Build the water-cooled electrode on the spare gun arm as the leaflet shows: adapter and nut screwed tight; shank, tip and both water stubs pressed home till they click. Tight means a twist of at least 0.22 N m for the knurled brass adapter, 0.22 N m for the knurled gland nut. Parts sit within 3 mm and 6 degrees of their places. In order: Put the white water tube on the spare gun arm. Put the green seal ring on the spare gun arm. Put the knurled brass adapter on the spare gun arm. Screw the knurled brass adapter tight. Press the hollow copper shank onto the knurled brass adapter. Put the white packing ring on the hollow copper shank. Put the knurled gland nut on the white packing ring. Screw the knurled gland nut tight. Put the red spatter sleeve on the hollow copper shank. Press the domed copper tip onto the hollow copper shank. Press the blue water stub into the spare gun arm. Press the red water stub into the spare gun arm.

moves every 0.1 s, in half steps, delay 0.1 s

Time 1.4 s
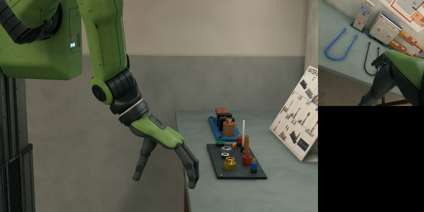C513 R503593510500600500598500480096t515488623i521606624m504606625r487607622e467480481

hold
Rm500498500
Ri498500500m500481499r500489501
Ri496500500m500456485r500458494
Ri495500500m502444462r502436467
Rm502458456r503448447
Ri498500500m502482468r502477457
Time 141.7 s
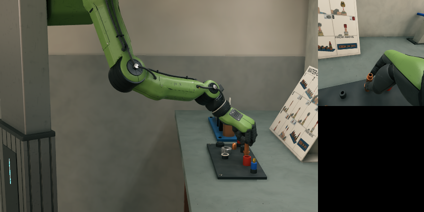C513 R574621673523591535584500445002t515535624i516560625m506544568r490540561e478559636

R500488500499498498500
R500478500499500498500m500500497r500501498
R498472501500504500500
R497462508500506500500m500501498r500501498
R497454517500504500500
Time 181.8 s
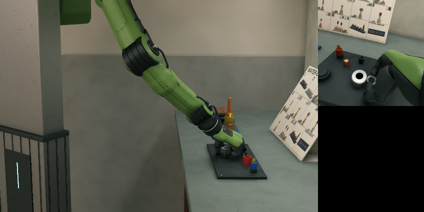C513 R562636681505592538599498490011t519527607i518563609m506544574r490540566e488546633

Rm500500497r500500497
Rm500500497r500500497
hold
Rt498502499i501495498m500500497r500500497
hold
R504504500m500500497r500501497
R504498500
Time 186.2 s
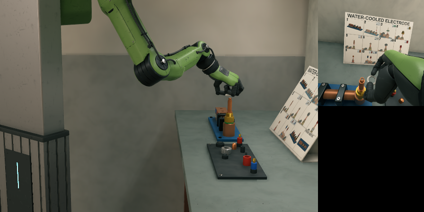C513 R568595738511591540596500473011t518527606i518563608m506544568r490541560e495559664

R509508531499490498500
R510508533499490498500
R509506525499494498500
R504508514502496499500
R502512504
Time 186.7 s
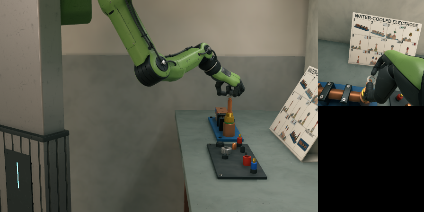C513 R570597743510591540598499479011t518527606i518563608m506544568r490541560e496560669

R499516498500498500500
R500514500
R500508500500498500500
hold
hold
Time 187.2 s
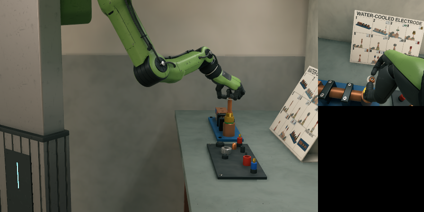C513 R570600744509591541598499481011t518527606i518563608m506544568r490541560e495561670

hold
R500500500
hold
R500502500501498497500
R500504500501496497500
R500504500
R498504501
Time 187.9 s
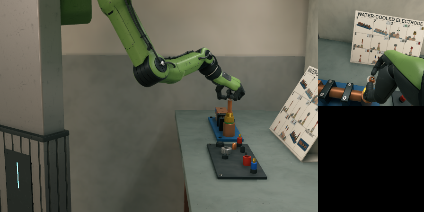C513 R570601744509591541598498482011t518527606i518563608m506544568r490541560e495561669

R498508501500498500500
R500510500
R500506500
hold
hold
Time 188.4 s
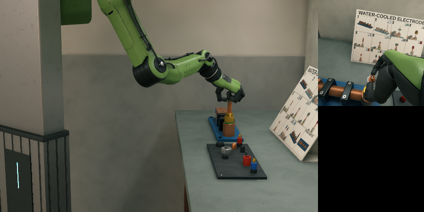C513 R570603744509591541599498483011t518527606i518563608m506544568r490541560e494561670

R500510500500498500500
R500522500500496500500
R500532500500496500500
R501534502500496500500t500501499i500498499
R501530502500496500500t500501500i500499500
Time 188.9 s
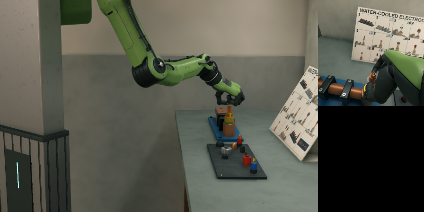C513 R570607744508591541599498486011t518527606i518563608m506544568r490541560e493562670

R500522500500496500500t500499500i500501500
R500512500t500497500i500502500
Rt500495502i500504500
Rt499491501i499511500m500500502r500500502
Rt499494500m500500504r500499504
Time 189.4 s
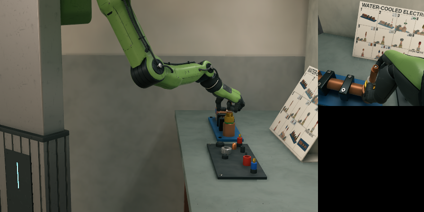C513 R570612744507591542599498488015t518525607i518565608m506544568r490541560e492562671

Ri499507499m500500505r500499504
Rm500500504r500500503
R498488490500504500500r500500502
R496468471500508500500
R495446459500514500500m500500501
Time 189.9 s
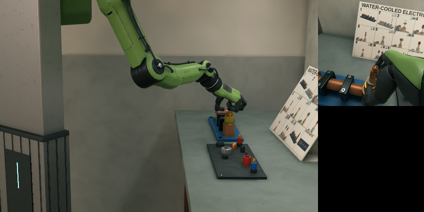C513 R570611744507591542599498487025t517519607i516575607m506543573r490540565e493562670

R493432459500518500500
R494432468500518500500
R495444480500516500500
R497464493500512500500
R499484498
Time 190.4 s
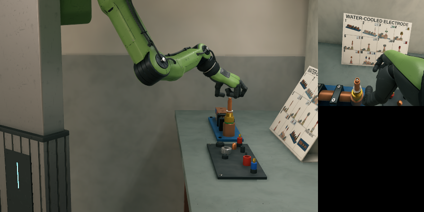C513 R568595734514590540596498472025t517519607i516575607m506543574r490540566e496557660

hold
R500500500500500500500
hold
Rt500500501i500501502
Rt501496508i499507510
Rt501486515i498518516
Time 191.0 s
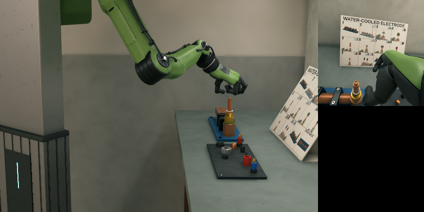C513 R568593734515590540595498470026t517519607i516576608m506543574r490540566e497557659

Rt500476515i499524514
Rt497475508i500518506
Rt499483502i501508501
Rt499493500i500505499
Rt499497499i500504499
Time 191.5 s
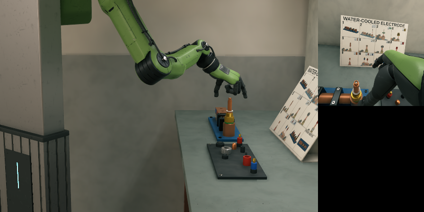C513 R568593734515590540595498470067t515491624i515602625m506543574r490540566e497557659

hold
Rt500499500
R503506497501504502500t500510502i500491502
R509514487502510504500t500515502i500489502
R518524477502514504500t500514501i500488501
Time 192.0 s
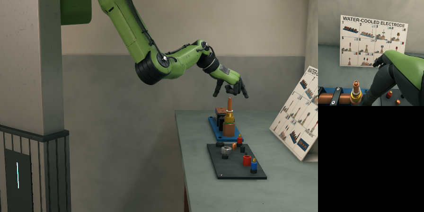C513 R569594734515590540595498469069t515489623i515604624m506543574r490540566e497557660

R526534466499512503500i500489500
R531542457498510501500i500490500
R534546454500508500500t500502498i500489500
R532542455500508500500t500509500i500496500
R527534462500508500500i500496500
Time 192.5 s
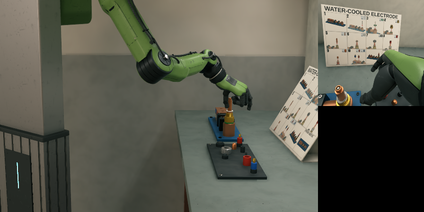C513 R576603724517591539591500460044t515504624i515584626m506543574r490540566e498555657

R519522474t500504500i500498500
R509510487t500502500
Rt500497500i500500499
Rt500503500i500495500m500500499r500500499
Rt500502500i500499500m500501500r500500501
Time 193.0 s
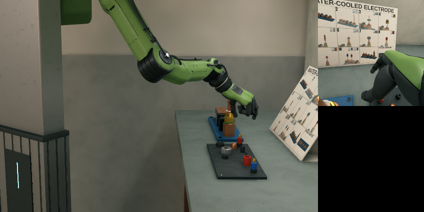C513 R580609718518591538590500456035t515512625i515580625m506543574r490540566e498555656

Ri500497500m500500499r500500501
Ri500502500m500500501r500500501
B492500502
B479500504
B465500507
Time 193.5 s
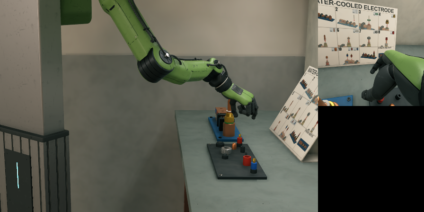C513 R580609718518591538590500456033t515513625i515578625m506544574r490540566e498554656

B453500509
B445499511
B440499512
B440499511
B444500510
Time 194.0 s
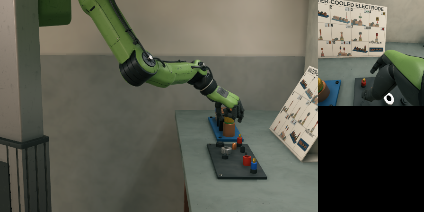C513 R565609705517591539591500459033t515513625i515580625m506544575r490540566e484554638

B453500509
B463500507
B477500505
B491500502
hold
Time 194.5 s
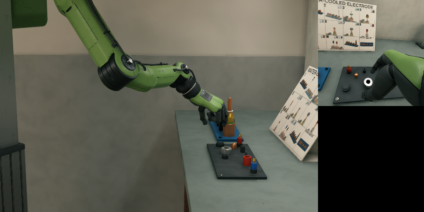C513 R548608689516590540593500462033t515513625i515580625m506544575r490540566e472554622

hold
hold
hold
hold
hold
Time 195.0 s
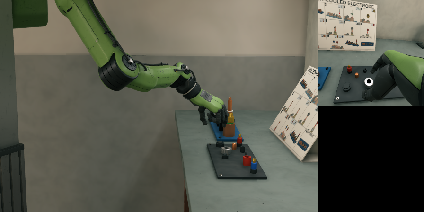C513 R549609690516591539593500462033t515513625i515580625m506544575r490540566e472554622

hold
R511518491
R522534477500502500500
R530542469
R532544468500502500500
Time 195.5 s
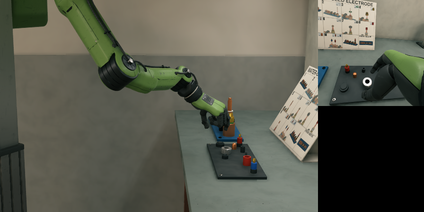C513 R550611688516591539593500462033t515513625i515580625m506544575r490540566e472555622

R528540474500502500500
R520528480
R510514489
hold
hold
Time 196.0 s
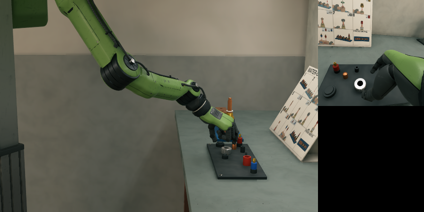C513 R557622681516591539592500461033t515513625i515580625m506544575r490540566e473555625

hold
hold
hold
R501498497
hold
hold
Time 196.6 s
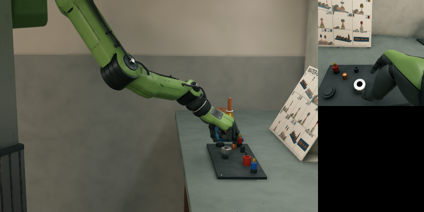C513 R557621681517591539592500461033t515513625i515580625m506544575r490540566e473555625

hold
R506508517500496500500
R510520533500492500500
R510532533500490500500
R508538523500490500500t500504500i500496500
R503536512500492500500t500505500i500495500
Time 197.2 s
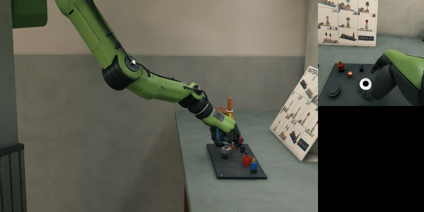C513 R559625686515591540594500465033t515513625i515580625m506544575r490540566e474556632

R501526502500494500500t500505500i500495500
R499512498t500505500i500495500
Rt500505500i500495500
Rt500505500i500495500
R500500500t500505500i500494500
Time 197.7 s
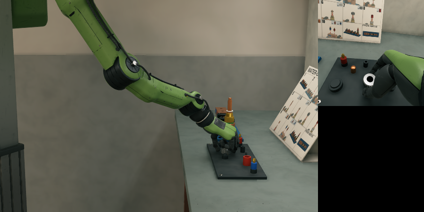C513 R559631687513591540595500470024t515519625i515573626m506544575r490540566e474557637

Rt500506500i500494500
R500500500t500506499i501494499m500500499r500500499
Rt501516496i502485496m500500497r500500497
R499498498t502525492i504476492
R498482496503498497500t502526491i503475491m500500497r500500497
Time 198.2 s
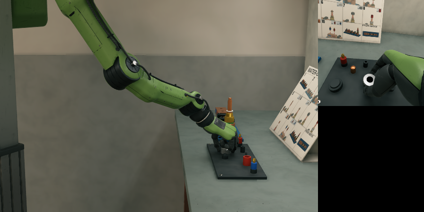C513 R559631687513591540595500470018t515524625i515569626m506544573r490540565e474557637

R498464490504498494500t502527491i503473491m500500497r500500497
R492452468505496491500m500500497r500500497
R489444446505492487500m500500497r500500497
R485438432504484485500m500500497r500500497
R486434425505474487500
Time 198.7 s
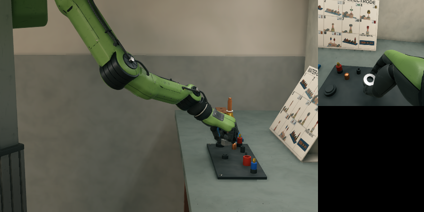C513 R558621680518588543596494473016t515525624i514569625m506544569r490540560e473554622

R486434425506462489500m500500497r500501497
R489438431503452492500
R493444440497448499500m500500497
R496450447493446503500m500501498r500501499
R497454455490448507500
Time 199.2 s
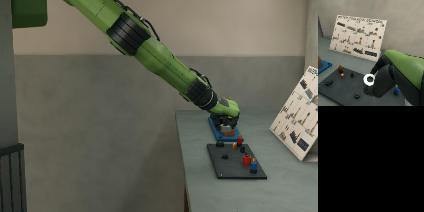C513 R554603661505587550598486513016t515525624i514569625m507544564r490541557e481527595

R498456457488448508500
R500454456488448508500m500501499r500501499
R499452454489448509500
R495452454491452509500
R494458457493458508500
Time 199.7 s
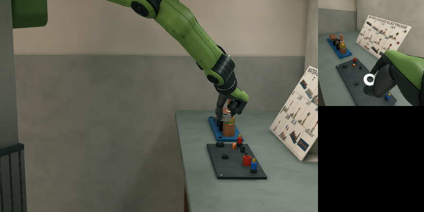C513 R553591648477590536581497559017t515525624i514569625m507545563r490543555e494502596

R494472472496474506500
hold
hold
hold
B503500502
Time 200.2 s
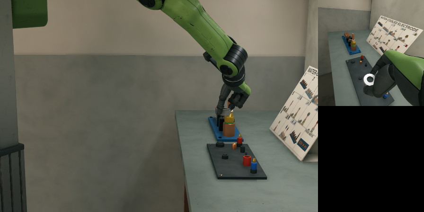C513 R551587643469590530571501571017t515525624i514569625m507545562r490543555e498497600

B512500507
B525500516
B538501524
R506502513 B549501531
B557502535
